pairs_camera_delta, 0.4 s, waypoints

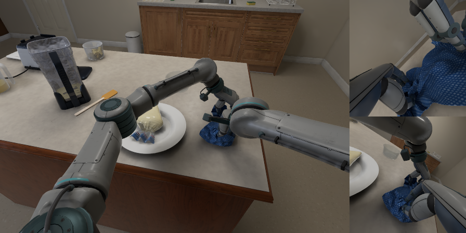R 155 57 611, -13 67 73, 28 -68 68, 0, tips 17 46 121, 21 60 122, 4 51 124, -12 50 120, -28 52 106. L 211 -6 741, 4 66 75, -98 -12 16, 23, tips 16 -31 120, 21 -70 123, 4 -68 123, -13 -64 119, -28 -66 107. Camera 1420, 0 -74 -68

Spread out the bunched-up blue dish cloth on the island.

R: position x=-7 y=+20 z=-15 rotation rx=+9.6 ry=+2.2 rz=-2.0 thumb thumb_x=-1 thumb_y=+11 thumb_z=-5 index index_x=+0 index_y=-6 index_z=-1 middle middle_x=+1 middle_y=-5 middle_z=-2 ring ring_x=+0 ring_y=+0 ring_z=+0 little little_x=+0 little_y=+0 little_z=+0 | L: position x=-2 y=+4 z=+6 rotation rx=+0.1 ry=-0.3 rz=+0.5 grip=+3 thumb thumb_x=+0 thumb_y=+4 thumb_z=+1 index index_x=+0 index_y=+1 index_z=+0 middle middle_x=+0 middle_y=+0 middle_z=+0 ring ring_x=+0 ring_y=+1 ring_z=+0 little little_x=+0 little_y=+1 little_z=+0
